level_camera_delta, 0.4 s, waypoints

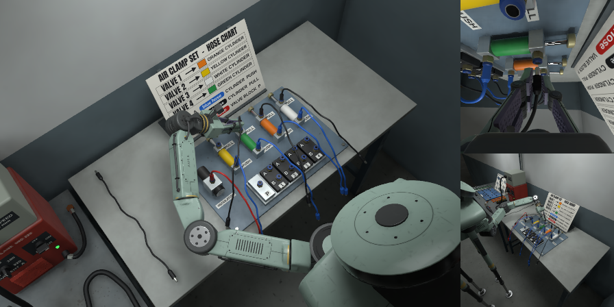R -44 1278 838, 69 62 38, -48 0 88, 13. Base. Camera 2236, -4 87 49, 100 5 0

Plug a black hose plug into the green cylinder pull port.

R500508501500500500487 B500500500
